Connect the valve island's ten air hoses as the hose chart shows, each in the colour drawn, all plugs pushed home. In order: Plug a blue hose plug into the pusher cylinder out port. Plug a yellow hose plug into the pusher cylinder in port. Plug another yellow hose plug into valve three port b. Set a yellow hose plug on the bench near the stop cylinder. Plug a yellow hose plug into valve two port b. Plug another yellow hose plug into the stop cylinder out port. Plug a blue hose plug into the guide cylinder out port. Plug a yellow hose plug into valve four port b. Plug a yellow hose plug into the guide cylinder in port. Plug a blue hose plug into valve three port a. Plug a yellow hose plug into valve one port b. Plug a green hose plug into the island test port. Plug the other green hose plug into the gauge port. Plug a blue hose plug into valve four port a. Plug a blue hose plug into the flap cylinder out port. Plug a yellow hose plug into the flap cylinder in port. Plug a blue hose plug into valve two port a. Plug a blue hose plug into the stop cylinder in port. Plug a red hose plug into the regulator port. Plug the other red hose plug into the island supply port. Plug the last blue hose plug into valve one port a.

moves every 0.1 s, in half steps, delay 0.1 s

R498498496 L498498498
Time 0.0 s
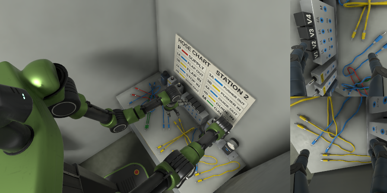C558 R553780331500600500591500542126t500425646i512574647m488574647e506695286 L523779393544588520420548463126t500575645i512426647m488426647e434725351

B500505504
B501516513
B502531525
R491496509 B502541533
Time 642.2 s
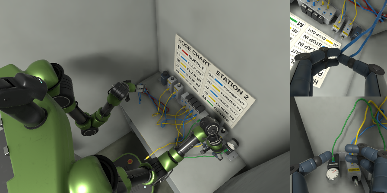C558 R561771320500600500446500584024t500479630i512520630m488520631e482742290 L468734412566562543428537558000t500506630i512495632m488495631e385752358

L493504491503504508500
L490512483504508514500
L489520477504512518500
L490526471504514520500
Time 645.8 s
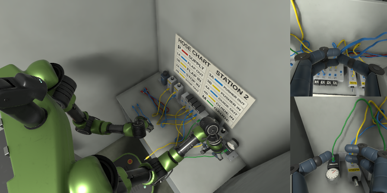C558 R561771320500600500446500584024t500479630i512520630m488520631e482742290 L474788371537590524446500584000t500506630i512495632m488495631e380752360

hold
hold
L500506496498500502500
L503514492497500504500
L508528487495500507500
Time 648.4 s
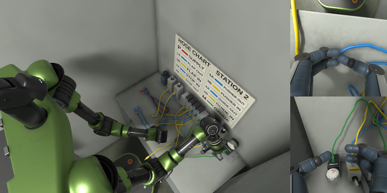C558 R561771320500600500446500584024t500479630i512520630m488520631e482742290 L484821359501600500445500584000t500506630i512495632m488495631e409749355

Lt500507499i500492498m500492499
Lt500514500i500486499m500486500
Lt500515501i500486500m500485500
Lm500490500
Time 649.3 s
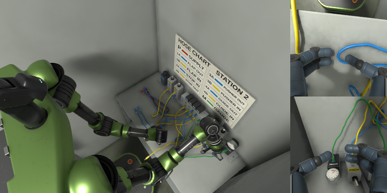C558 R561771320500600500446500584024t500479630i512520630m488520631e482742290 L484821359501600500445500584024t500521630i512480631m488480631e409749355

L491446509514500480500
L486434516517500476500
L488448514514500480500
hold
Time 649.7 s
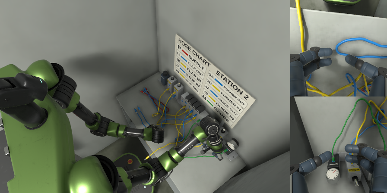C558 R561771320500600501446500584024t500479630i512520630m488520631e482742290 L483812360511599507446500584024t500521630i512480631m488480631e401751356

hold
hold
hold
hold
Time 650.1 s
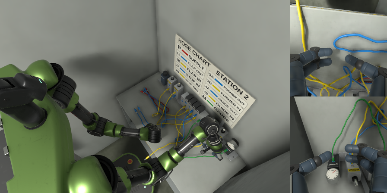C558 R561771320500600500446500584024t500479630i512520630m488520631e482742290 L483809361515598510446500584024t500521630i512480631m488480631e399751356

L496498500
L489484511501500496500
L476460535508500487500
R491500505500498500500 L463440557512500480500
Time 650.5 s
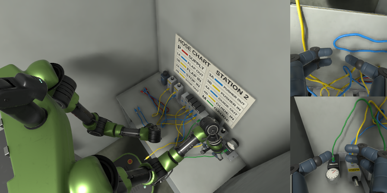C558 R561771320500600500446500584024t500479630i512520630m488520631e482742290 L482809362516598510446500584024t500521630i512480631m488480631e398752356

R476500515500494500500 L454432568513500478500
R455502530500486500500 L449432573514500480500
R435506546500480500500 L449434573514500482500
R423510560500476500500 L449436575512500484500
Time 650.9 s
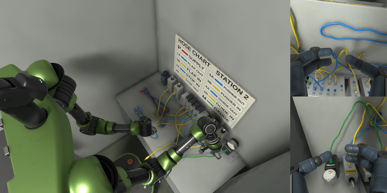C558 R557772323500600500443500582024t500479630i512520630m488520631e480743290 L476797373528595517446501584024t500521630i512480631m488480631e384752359

R417514565500474500500 L449438577510500487500
R417514565500472500500 L447440577509500489500
R417512563500472500500 L445442577509500489500
R417510561500472500500 L445446577509500491500
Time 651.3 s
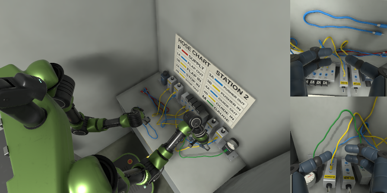C558 R543774334500600500431500572024t500479630i512520630m488520631e471745290 L467786387536591522446501584024t500521630i512480631m488480631e371751358

R417512563500472502500 L447448577509498491500
R419514563500470502500 L451448579507498491500
R419516563500470502500 L454448580507498491500
R421516560502470500500 L452450581507500493500
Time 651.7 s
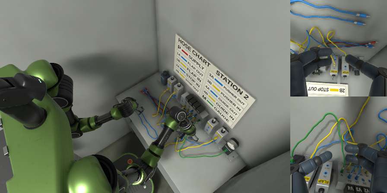C558 R529776346500600499419500559024t500479630i512520630m488520631e465747291 L458776402541587526446501584024t500521630i512480631m488480631e363749353

R421516560502470500500 L450448581507500493500
R421516560502468500500 L447446579
R419516563500466502500 L445444575505498495500
R419518565500466502500 L445442575
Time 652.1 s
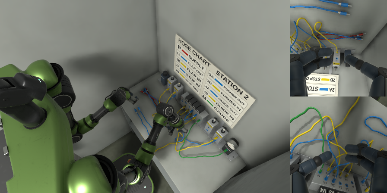C558 R515779358501600500409501542024t500479630i512520630m488520631e459748292 L449767417545585528446501584024t500521630i512480631m488480631e363749345

R422516566500466502500 L445442575503500496500
R422516566502464500500 L445442575503500496500
R420516568502464500500 L445442573
R420516568502464500500 L448446569
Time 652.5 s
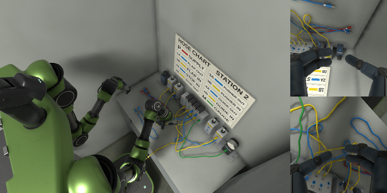C558 R500783370500600499402500521024t500479630i512520630m488520631e456747295 L440757431547583529446501584024t500521630i512480631m488480631e371750343

R422516568500464502500 L455454560504498500500
R424516566500464502500 L466464549
R424518566502466502500 L474472535
R424518568502468502500 L483480522
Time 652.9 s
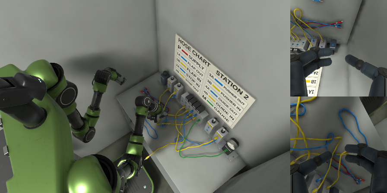C558 R486786383500600499400500498024t500479630i512520630m488520631e452746299 L431748443548582531446500584024t500521630i512480631m488480631e380752348

R426520570502468500500 L491490509500500500500
R428520571502468500500 L496496500
R428522569502470500500
R428520569502470502500
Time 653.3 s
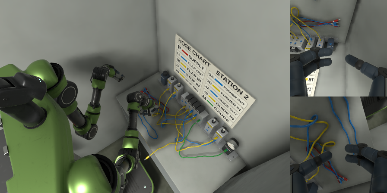C558 R473790396500600499402500478024t500479630i512520630m488520631e449743307 L429746447548582531446500584024t500521630i512480631m488480631e382752352

R428518569502472502500
R434516565500474502500 L500498496
R443516558500478500500
R455514546502482500500
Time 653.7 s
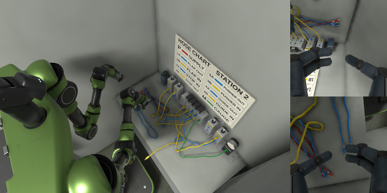C558 R459794411500600499409499459024t500479630i512520630m488520631e444736318 L429746446548582531446500584024t500521630i512480631m488480631e382752352

R468510534502488500500
R480506521502492502500
R491500509
hold
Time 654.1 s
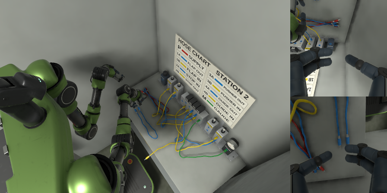C558 R453796417500600499412500453024t500479630i512520630m488520631e443733322 L429746446548582531446500584024t500521630i512480631m488480631e382752352

hold
hold
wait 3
R501500496 L501498496
hold
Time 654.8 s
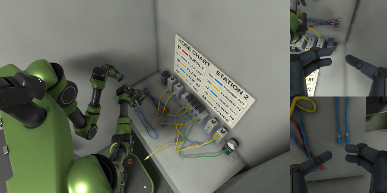C558 R453796417499600500412499452024t500479630i512520630m488520631e443733323 L429746446548582531446500584024t500521630i512480631m488480631e382752352

L501498496
hold
R500498498
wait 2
R500508498e500508502 L500508496e500510500
R500524496e500524502 L500526496e500526500
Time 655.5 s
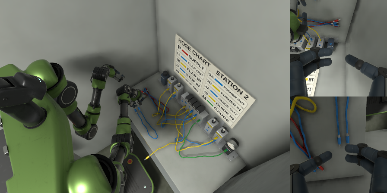C558 R453796417499600500412499452024t500479630i512520630m488520631e443733322 L430746446548582531446500584024t500521630i512480631m488480631e382752352

R500544496e500540502 L500544496e500542498
R500554498e500548502 L500554498e498548496
R500554498e498548502 L500554498e498550496
R500544498e500548502 L500546498e500550502
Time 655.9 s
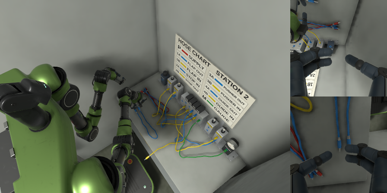C558 R453805417499600500412499452024t500479630i512520630m488520631e443739323 L430754446548582531446500584024t500521630i512480631m488480631e382758351

R500530498e500542500 L500530496e503542508
hold
hold
R500498496
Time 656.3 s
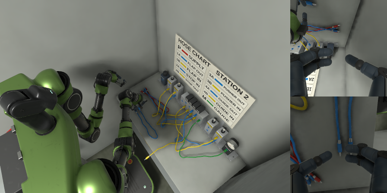C558 R453810417499600500412499452024t500479630i512520630m488520631e443747322 L430760446548582531446500584024t500521630i512480631m488480631e382766351

hold
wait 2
R498506498t500501499i500499500m500499500
R498512498t500505498i500497499m500496499
R498522498t500502500i500499500m500499500
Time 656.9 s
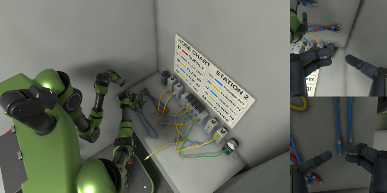C558 R453810417499600500412499452023t500479629i512520630m488519631e443747322 L430760446548582531446500584024t500521630i512480631m488480631e382765351

R498530498t500505498i500496499m500496499
R496536497t500501500i500499500m500499500
R498538496t500504498i500497499m500496499
R498534496t500498502i500500501m500501501
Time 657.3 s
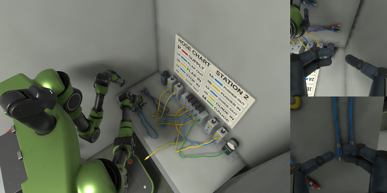C558 R453816417499600500412499452016t500483628i512517630m488516630e442746323 L430760446548582531446500584024t500521630i512480631m488480631e382766351

R500528496
R500520496
R500514496
R499514494
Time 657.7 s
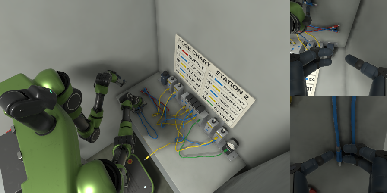C558 R453820417499600500412499452017t500482630i512517631m488515629e442745324 L430759446548582531446500584024t500521630i512480631m488480631e382765351

Rm500504503
hold
Rm500505504 L500498500
Ri500501501
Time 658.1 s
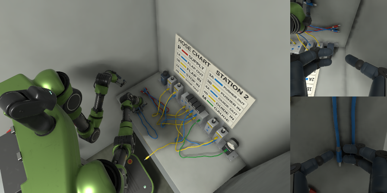C558 R453820417498600500412498452017t500482630i512517630m488515628e443745325 L430760446548582531446500584024t500521630i512480631m488480631e382765351

Rm500505505
R497512490m500505505
Rt500505500i500496501m500500504
R497514488i500495500m500498502
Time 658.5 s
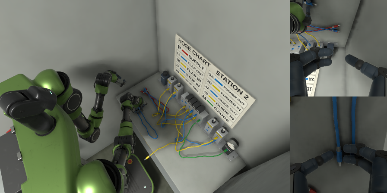C558 R453820417498600500412498452017t500482630i512517631m488515629e443745325 L430759446548582531446500584024t500521630i512480631m488480631e382766352

Rt500505500i500495500m500498502
Rt500505500i500495500m500498502
Rt500505500i500495500m500498502
Rt500501500i500496501m500503503
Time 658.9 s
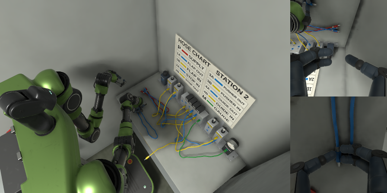C558 R452820417498600500412498452005t500488630i512510630m488510628e442746324 L429759446548582531446500584024t500521630i512480631m488480631e382766352

Ri500495500m500504503
Rt500503498i500499499m500502502
Rt500505497i500498498m500501501
hold
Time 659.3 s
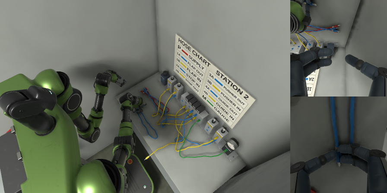C558 R452820417498600500412499452004t500488630i512509631m488510628e442746324 L430759446548582531446500584024t500521630i512480631m488480631e382766352

Rm500501502
hold
hold
R501510492
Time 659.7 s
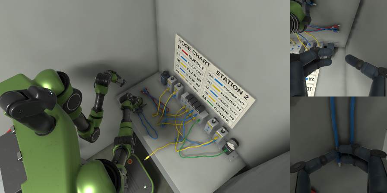C558 R452820417498600500412499452003t500489629i512509630m488510627e442746324 L430759446548582531446500584024t500521630i512480631m488480631e382766352

R501508492
R501504492
R501500492
R501494492t500502500i500497498m500499501
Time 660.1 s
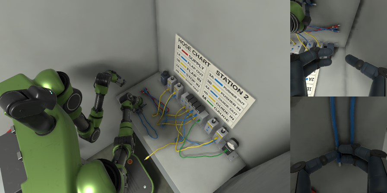C558 R453820417499600500412499452003t500490628i512509630m488511628e442746324 L430760446548582531446500584024t500521630i512480631m488480631e382766352

R499488492
R499488494500500498500t500501500
Rt500502499i500499500
Rt500503498i500499500m500499500
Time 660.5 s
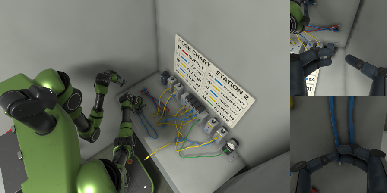C558 R453819416499600500412499452000t500492628i512507629m488510629e442747323 L430759446548582531446500584024t500521630i512480631m488480631e382766352

Rt500503501i500497502m500497502
hold
Rt500492502i500507501m500504501
Rt500487501i500512500m500509500
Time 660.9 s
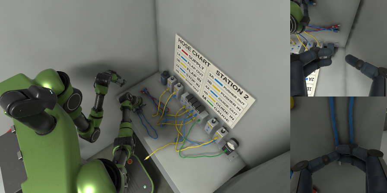C558 R453819416500600500412500452000t500494629i512505631m488508631e442746323 L430759446548582531446500584024t500521630i512480631m488480631e382766352

R500500498m500509500
hold
R500500498
hold
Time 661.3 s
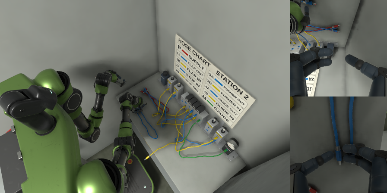C558 R453819416500600500412499452018t500482630i512517631m488517631e442746323 L430759446548582531446500584024t500521630i512480631m488480631e382766352

hold
R502502498
R504506500500502500500
R508506503500504500500
R515504504500506500500
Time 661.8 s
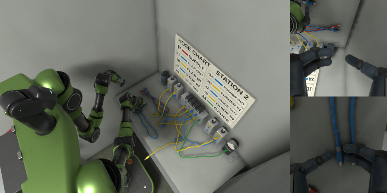C558 R453820417500600500412499453018t500481630i512517631m488517631e442746323 L430759446548582531446500584024t500521630i512480631m488480631e382766352

R519502506500510500500
R523500507500512500500m500501500
R523498509502512500500
R521498507502512498500
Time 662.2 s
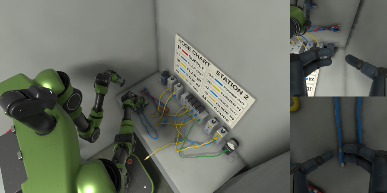C558 R457820418499600499409499458019t500481630i512517631m488517631e443744327 L430759446548582531446500584024t500521630i512480631m488480631e382766352

R512502502
R502504498500504500500
R495510495
R493510495
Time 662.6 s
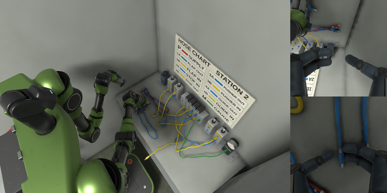C558 R459821419500600500407500462019t500481630i512517631m488518631e444742329 L430759446548582531446500584024t500521630i512480631m488480631e382766352

hold
R498504496
hold
hold
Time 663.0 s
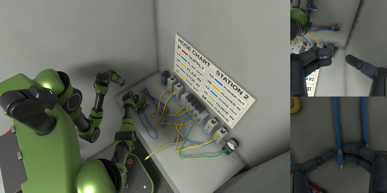C558 R458822419500600500407500462018t500482629i512517631m488518631e444741329 L430759446548582531446500584024t500521630i512480631m488480631e382765352

hold
R494504497
R490504497t500503501i500496500m500496500
Rt500504501i500495500m500495500
Rt500504501i500495500m500495500
R497504494t500504501i500495500m500495500
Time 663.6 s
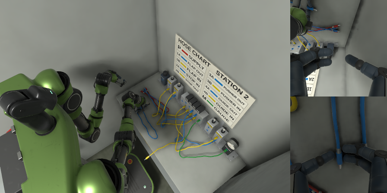C558 R457822419500600500407500463013t500484629i512515631m488515631e444741329 L430759446548582531446500584024t500521630i512480631m488480631e382766352

Rt500504501i500495500m500495500
Rt500499501i500495500m500500499
R497506494t500502499i500498499m500498499
Rt500505497i500496497m500495497
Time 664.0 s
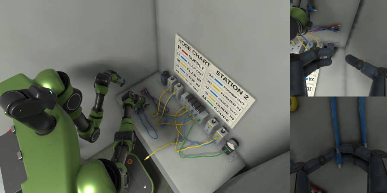C558 R457822419500600500407500462008t500487629i512511631m488512631e444741329 L430759446548582531446500584024t500521630i512480631m488480631e382766352

Rt500508496i500495496m500493497
hold
hold
hold
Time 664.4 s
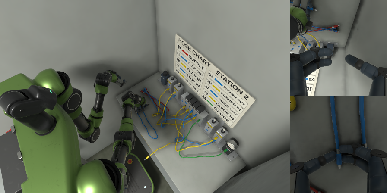C558 R457822419500600500407500462006t500488628i512510630m488512630e444741329 L430760446548582531446500584024t500521630i512480631m488480631e382766352

R497500494
R497498494
R498494496
R498488496
